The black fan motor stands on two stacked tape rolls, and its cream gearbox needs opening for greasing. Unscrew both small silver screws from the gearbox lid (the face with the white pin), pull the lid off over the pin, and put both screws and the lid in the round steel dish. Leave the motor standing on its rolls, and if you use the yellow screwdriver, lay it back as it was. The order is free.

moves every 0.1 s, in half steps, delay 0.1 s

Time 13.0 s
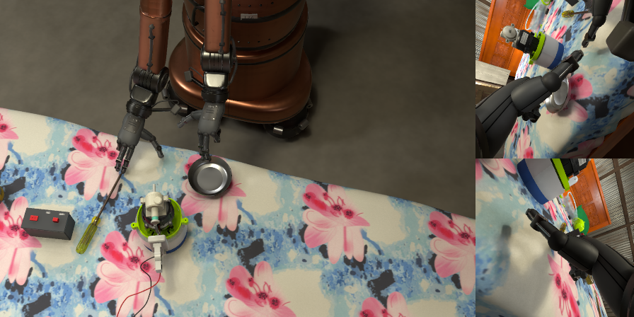C563 R434817413473594478474471408039t590538556i518591603m503589606r492532549e463710473 L487804417513598484530511595039t590461557i518408603m503411605r492469549e500690471

L526438452491476551500t470534538m500499500r497460554
L520444452493476553500t444540540r496440544
L513450449493478555500t433532526r497450520
R497498494500502500500 L507456447495480555500t449518510r502471500
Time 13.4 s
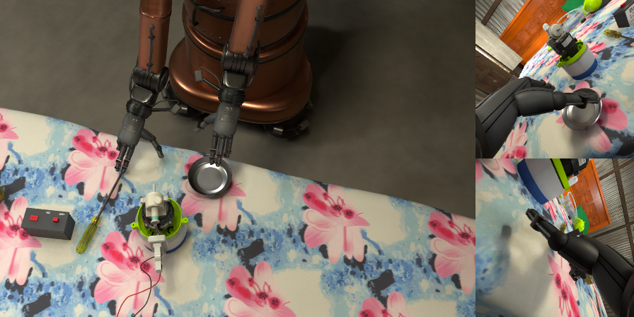C563 R434817414473594478474471408039t590538556i518591603m503589606r492532549e463710473 L490791406479595477505525597075t553499599i518411604m503410605r488428604e521683461

R486492459500508502500 L501462444497482554500t476508501r501489498
R473488422500516502500 L493470442499482554500t492503499
R468494409500514500500 L483482441501484554500t496501500
R470500410 L475490440501488554500
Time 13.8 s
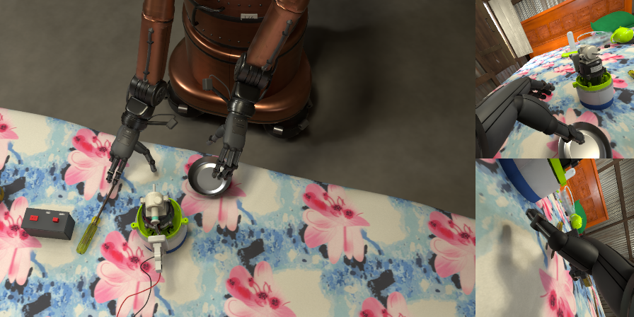C563 R430815402471594481467471410039t590538556i518591603m503589606r492532549e464714473 L489782393446578470481524595081t516511603i518411604m503410605r489410602e538687455

R476506430e481578516 L466496435501490556500
R488514453e470572521 L460502433503490556500
R492520475 L454508432507492556500
R497522492 L452510434507494552500
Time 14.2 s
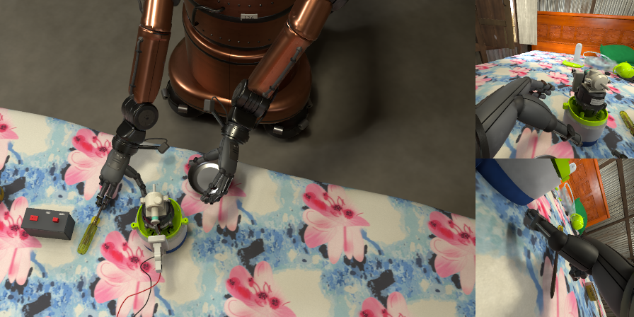C563 R426818388471594481466472410039t590538556i518591603m503590606r492532549e461730476 L480781378421550465466510593081t513511603i518411604m503410605r489410602e546703452

R498514500i499496502m501500499 L472510458503496534500
R498504500i499492503m502500499 L491506487
Rm503499499
Ri498492502m503499500
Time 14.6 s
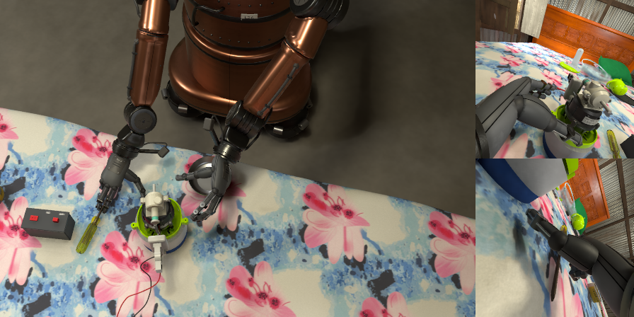C563 R426820388471594481466471411038t590538556i518590604m503589605r492532549e458736479 L475782370413534464462501593081t513511603i518411604m503410605r489410602e545719453

Ri498494502m503500501
Ri498496501m502501501
Ri498497501m502502501
Ri498499500m501503501 L498500502
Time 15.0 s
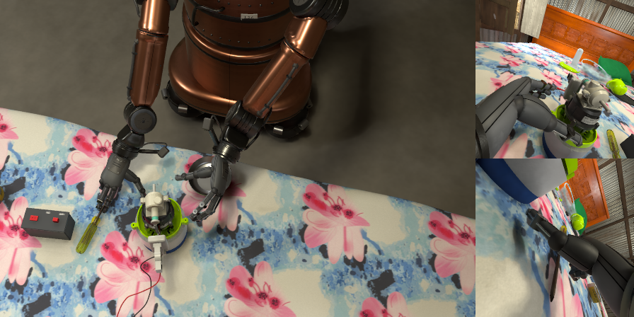C563 R425819387471594480466471411037t590538556i518588605m504589605r492532549e458736479 L475782370413534464462501593081t513511603i518411604m503410605r489410602e545719453

Ri498504498
Ri499507497m500503500
Ri499509496m500501498
Ri499509496m501500497
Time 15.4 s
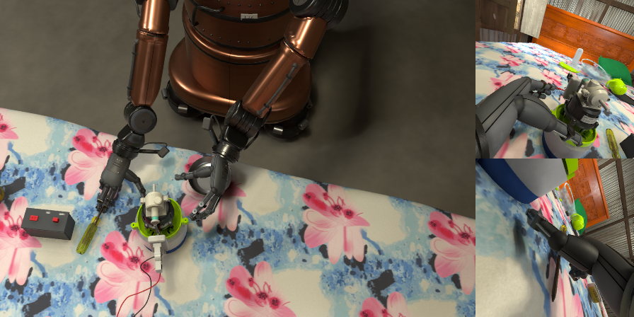C563 R426820388471594480466471411040t590538556i518591603m503592606r492532549e458736479 L475782370413534464462501593081t513511603i518411604m503410605r489410602e545719453

Ri500508496
Ri500503498m502495499 L500498500
Ri500498501m502492501
Ri499495502m502491503
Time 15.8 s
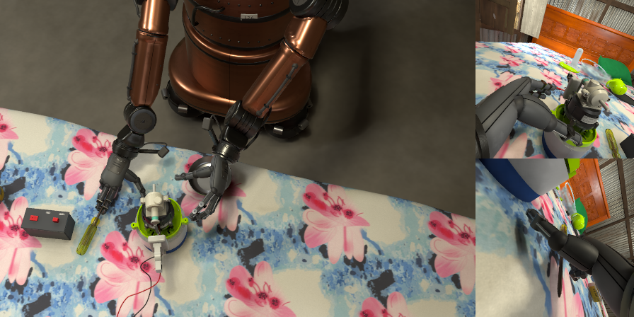C563 R425820388471594481466471410043t590538556i519597601m503591603r492532549e458736479 L475782370413534464462501593081t513511603i518411604m503410605r489410602e545719453

Rm502491504
Rm501492504
Rm501493504
R503506508m501497503 L498500500
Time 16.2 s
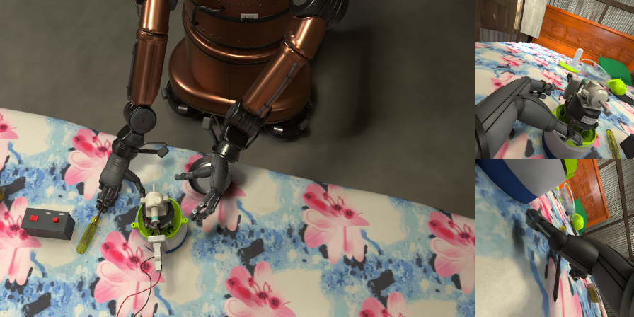C563 R425819387470593480466470411037t590538556i518590604m504587606r492532549e458736479 L475782370413534464462501593081t513511603i518411604m503410605r489410602e545719453

R510510525502502498500m501500501e519470488 L488502495
R518510543502506498500m501502499e528448481 L477502490
R527508554504508498500m501502497 L471502489
R532506563504508498500m501503496 L469502487
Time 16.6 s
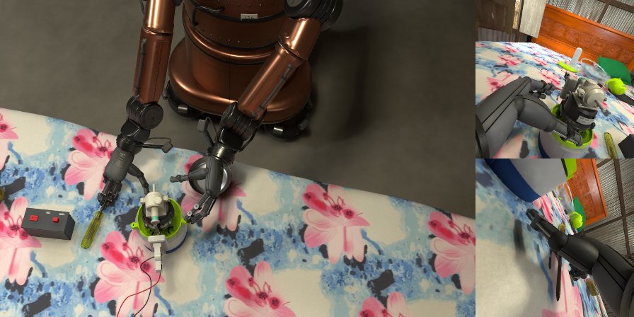C563 R428820393470593480464470412041t590538556i518591603m503592606r492532549e462730477 L471782369413534465463501593081t513511603i518411604m503410605r489410602e542721453

R534504567502508500500 L469502489
R536504567502508500500m501498498 L473502490
R538504565502510498500m501493500 L477502490
R542504563502510498500m501489502 L479502492
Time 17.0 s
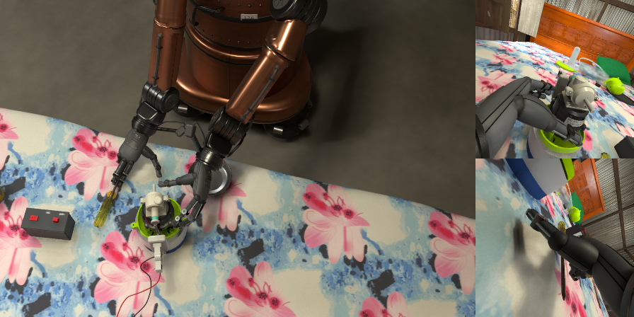C563 R435820407469593482458470414042t590538556i518593603m503593603r492532549e469719474 L465783366413534465463501593081t513511603i518411604m503410605r489410602e535725455

R547504558504510500500m501488504 L481500494
R551506556504512500500m501492505 L481500494500500500500
R553508555504512500500 L483502493
R553510557504512498500m501492504 L492500497
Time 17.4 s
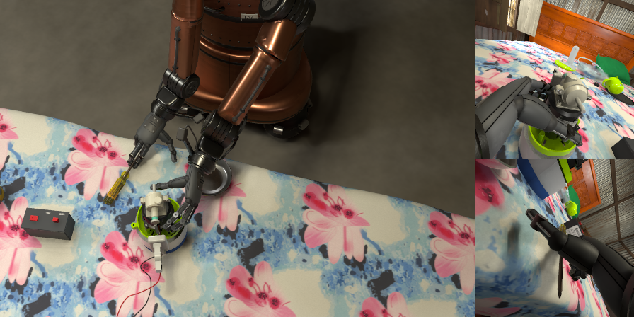C563 R444820418467593485451470418040t590538556i518591603m503591605r492532549e477714474 L461783365413534465463501593081t513511603i518411604m503410605r489410602e529730458

R553510557504512498500m502489503
R553510557504512498500m502485502
R547510550504512498500m503487501
R527510530m503489501
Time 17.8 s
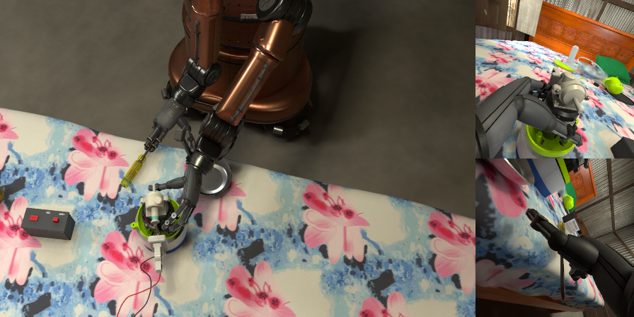C563 R455820430466593487444469423041t590538556i518591603m503593606r492532549e486711476 L460783364413534465463501593081t513511603i518411604m503410605r489410602e528731459

Rm503490500
hold
hold
Rm502488500
Rm502486501
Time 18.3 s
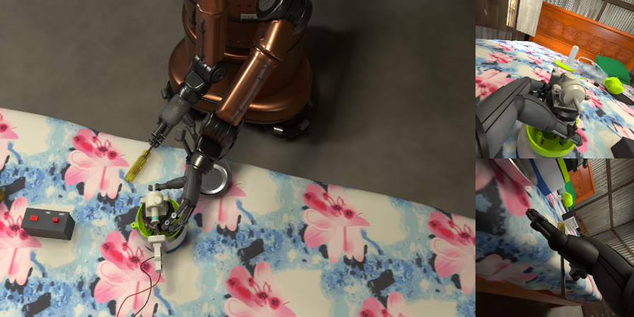C563 R457820431466593488443469424041t590538556i518592603m504593605r492532549e488711476 L460783364413534465463501593081t513511603i518411604m503410605r489410602e528731459

Rm501484501 L502498498
Rm501483502
Rm501484502
Rm501486503
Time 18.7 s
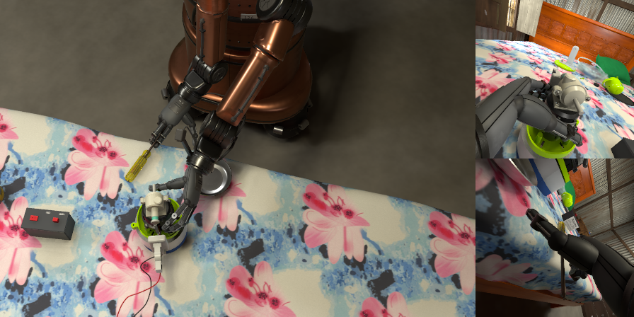C563 R457820431466593488443469424040t590538556i518592603m503591604r492532549e488711476 L461783364413534465462501593081t513511603i518411604m503410605r489410602e528731459

Rm501487503
Rm501488503 Lt500495501i500504501m500504500r500504500
R503506506m501487503 Lt500493501i500509501m500505500r500506500
R503500506 Lm500505500r500506500
R503500506m501486502 Li500506500m500505500r500506500
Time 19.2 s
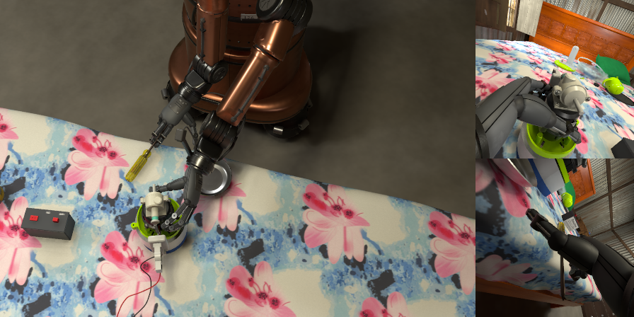C563 R457819431466593488443469424039t590538556i518591604m503590606r492532549e488710476 L461783364413534465463501593078t513507604i518418605m503414605r489414602e528731459

Li500505500m500505500r500506500
Rm502491499 Li500506500m500505500r500506500
Rm502494499 Lt500505499i500506500m500505500r500501500
Rm502496498 Li500501500m500505500
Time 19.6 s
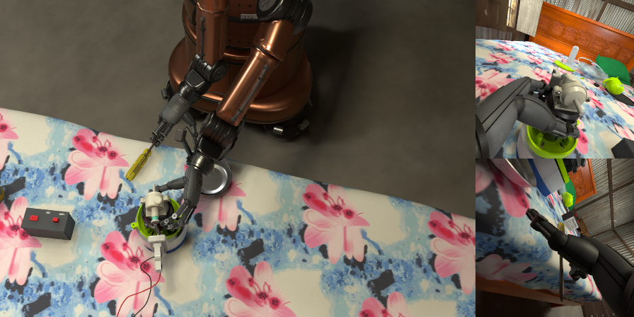C563 R457819432466593489443470424037t590538556i518590604m503587606r492532549e488709476 L461783364413534465462501593068t513503605i518424605m503420605r489420602e528731459

Rm502499498 Li500499500m500505500
Rm502501499 Lm500505500
Rm502503501 Lm500505500
Ri501509496m500486502 Lt500487503i500507501m500503500r500502500
